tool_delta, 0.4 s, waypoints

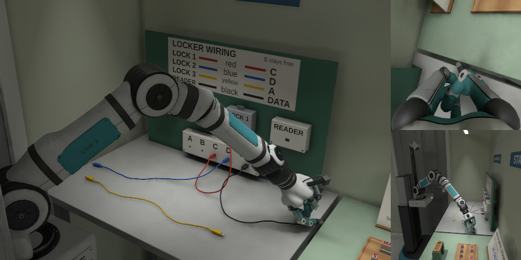R 363 744 1077, 65 74 14, -73 67 -16, 37, tips 0 19 120, -21 6 82, 18 25 147, -18 25 147, 11 13 99. Base. Camera 788, 1 41 91, 100 -1 0

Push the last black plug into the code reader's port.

R501505512500500500506t500509482i502500510m501501500r500500500l507496495
